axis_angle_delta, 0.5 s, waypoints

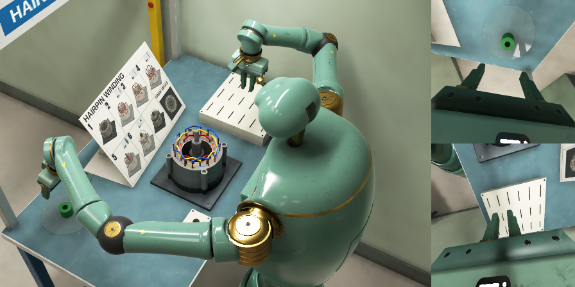R 353 -331 228, 0 0 -100, 100 0 0, 18. L 685 260 142, 34 -1 -94, 1 100 -1, 76. Base. Camera -148 823 1334, 31 -59 -74, -87 -49 2

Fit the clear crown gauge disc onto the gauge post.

right position: 0.0 0.0 0.0
left position: -0.4 0.1 -8.6; rotation: -0.13 -0.99 0.02 1.6
base: 0.0 0.0 0.0
